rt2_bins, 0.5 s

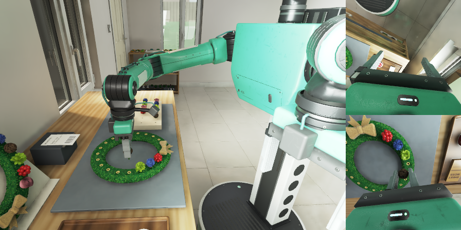R 627 12 113, -1 0 -100, 24 97 0, 28. L 417 402 252, 0 0 -100, 0 100 0, 110. Base. Camera 677 544 485, -32 -84 -43, -94 35 1

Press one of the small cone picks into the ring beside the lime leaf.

0 132 139 112 128 128 128 255 128 128 128 128 128 128 0 128 128 128
